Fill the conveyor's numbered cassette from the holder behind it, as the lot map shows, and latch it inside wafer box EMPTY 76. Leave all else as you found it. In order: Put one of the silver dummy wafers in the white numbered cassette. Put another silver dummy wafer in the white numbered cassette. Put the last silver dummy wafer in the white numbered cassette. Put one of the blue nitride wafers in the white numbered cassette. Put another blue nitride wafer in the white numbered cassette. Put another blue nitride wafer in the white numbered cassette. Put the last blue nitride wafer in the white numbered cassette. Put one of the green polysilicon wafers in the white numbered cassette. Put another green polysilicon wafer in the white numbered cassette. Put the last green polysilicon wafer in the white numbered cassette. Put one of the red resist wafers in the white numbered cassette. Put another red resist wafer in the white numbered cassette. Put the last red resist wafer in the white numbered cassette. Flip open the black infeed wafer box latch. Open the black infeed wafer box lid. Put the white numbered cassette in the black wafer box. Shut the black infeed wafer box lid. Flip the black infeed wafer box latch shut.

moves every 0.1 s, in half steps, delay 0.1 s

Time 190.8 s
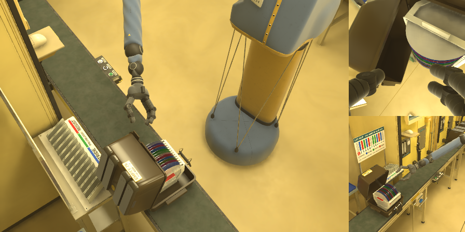C557 R466882492510530405581553526070t500453676i515546678m485546678e450815675

R497456482522530462500
R497456480522530462500
R496454478523530464500
R495454479523530464500
R495454479523530464500e487456445
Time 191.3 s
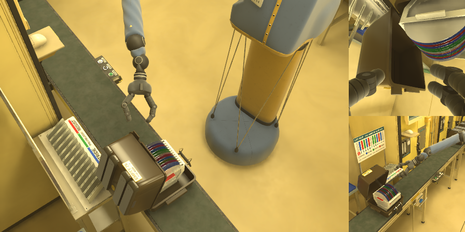C557 R464872488498547412598517507070t500453676i515546678m485546678e447809669

R494456477524530462500
R492456477524530462500
R494458475524530464500
R492460473524530464500
R489468467524530462500
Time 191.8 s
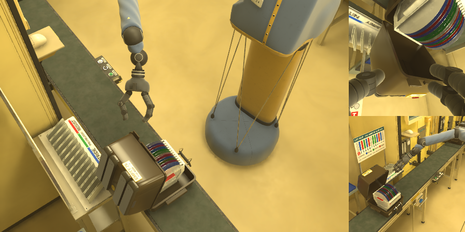C557 R461861482494565424596484479070t500453676i515546678m485546678e445798654

R484476462523530464500
R483486458521526468500e505472416
R486494462516520475500
R492496477510512486500
hold
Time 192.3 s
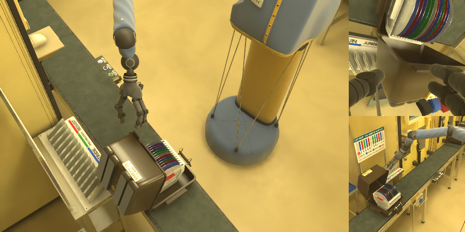C557 R457857473499579438579463452070t500453676i515546678m485546678e445791633

hold
R504496501
hold
hold
hold
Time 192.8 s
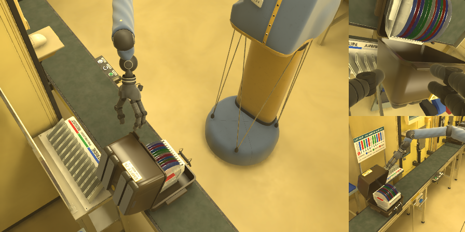C557 R456857472500580440578462449070t500453676i515546678m485546678e446791631

hold
hold
R502498502
hold
hold
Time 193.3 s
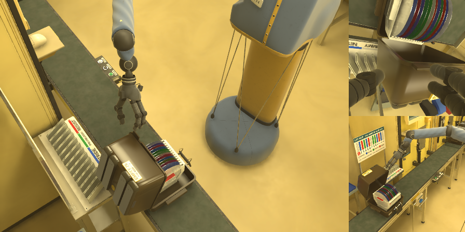C557 R456857472500580440578462449070t500453676i515546678m485546678e445791631

hold
R502512498
R497526496
R495532495
R495530495
R499526496
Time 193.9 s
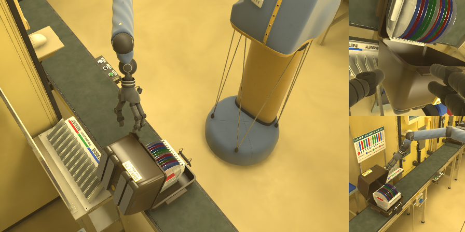C557 R455862471500580440578462449070t500453676i515546678m485546678e446793631

R502520498498500502500
R515516508497500505500
R531516519493500509500
R550524534488500516500m500499501e497524547
R566534544485500521500
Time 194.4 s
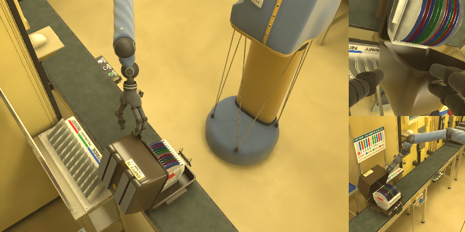C557 R457868472497579438579464450070t500453676i515546678m485546678e446797633

R575546549483500523500
R575556549483502523500
R570564545481500523500e510564559
R565568540481500523500e513568555
R559572537481500523500e518574550
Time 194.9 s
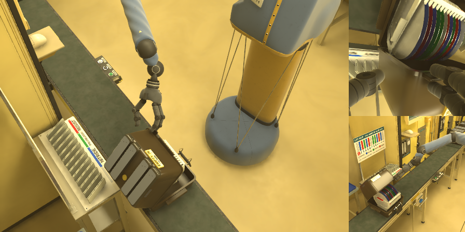C557 R474881484482567428585474454070t500453676i515546678m485545679e447809648

R554572534483500523500e521576543
R545570529483500521500e524576535
R538570524483502519500e526576524
R534570521483502519500
R529572518483500521500
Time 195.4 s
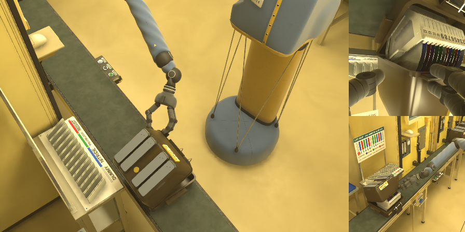C557 R487900492471552420589484457070t500453676i515546678m485545679e452828656

R525576516483500521500
R522578513483502521500e542586481
R520580509483502523500e544584473
R513568508485502521500e541572477
R509546505488502514500
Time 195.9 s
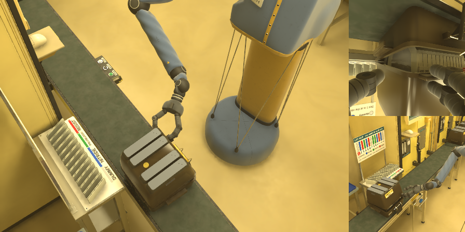C557 R493920495463536414591495459070t500453676i515545678m485545679e461849653

R506528501491502509500
R506522499493502507500
R511516504495500505500
R520508511
R531502519
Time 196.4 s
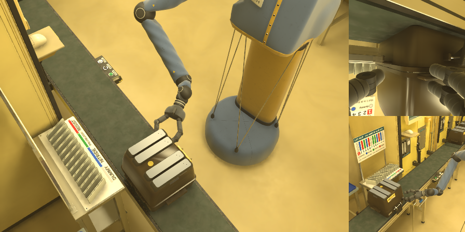C557 R494929496460526412591500459069t500453676i515545678m485545679e468859650

R544500523499496496500e502504510
R552498520500490488500e490488514
R558496511501484480500e481472521
R562496506502478473500e478464524
R564498506501476471500e475460522
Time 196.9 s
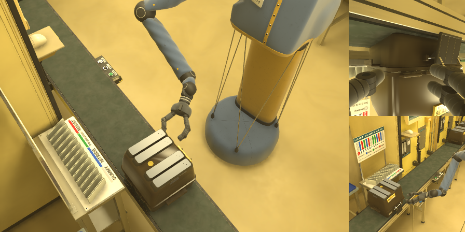C557 R506930501468529410593492465070t500453676i515546678m485545679e467858653

R560498507502478473500e477464518
R551496504500480476500e480466513
R535498502501484484500
hold
R504498501
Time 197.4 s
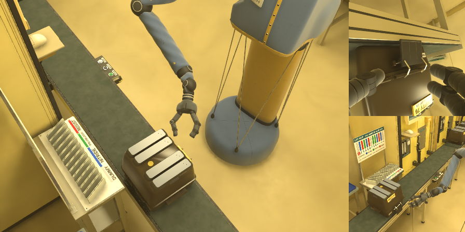C557 R520930502491534406594472481070t500453676i515546678m485545679e463851657

hold
hold
hold
hold
R496510488498496500500t500505500i500495500m500495499
R490522477496492503500t500512500i500488500m500488499
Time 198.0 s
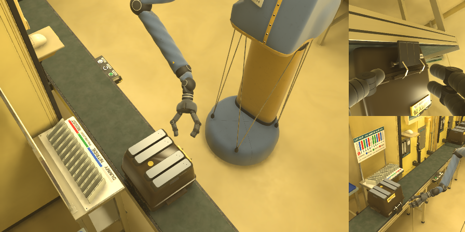C557 R521930502492535407594471482070t500453676i515546678m485545679e463851657

R485532470495490505500t500512500i500488500m500488500
R484538466495490505500t500512500i500488500m500488500
R484540466495488505500t500504500i500498500m500498500
R484538466497488505500t500506499i500495499m500495499e502504465
R484534466497490505500t500503500i500497500m500497500e502504463
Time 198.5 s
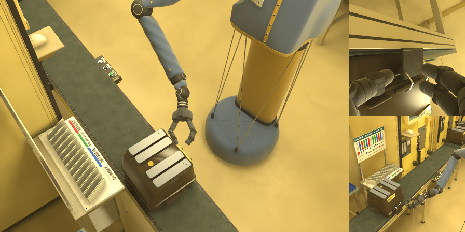C557 R517939494500530405596474491041t500468677i515532678m485531678e464853651

R490530465497492505500t500504500i500496500m500496500
R501520467499494504500t500503500i500496500m500496500
R511508470498496502500t500505499
R518502473t500513496i500490497m500490497
R522498474t500502500i500499500m500499500
